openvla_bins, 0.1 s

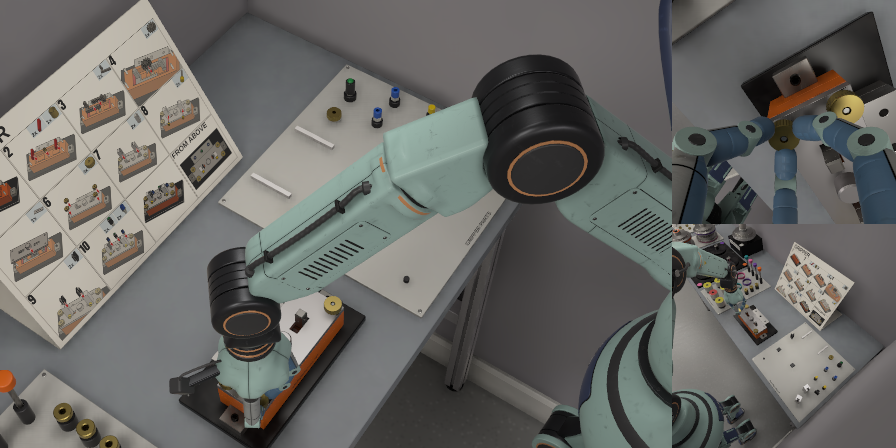R -98 219 1172, 0 58 81, 5 -81 58, 18, tips 0 -17 146, 15 7 146, -14 9 146. Base. Camera 1153, 0 -58 -81

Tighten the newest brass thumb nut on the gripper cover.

128 128 128 128 133 134 5 128 124 131 132 131 133 124 130 133 128 128 128
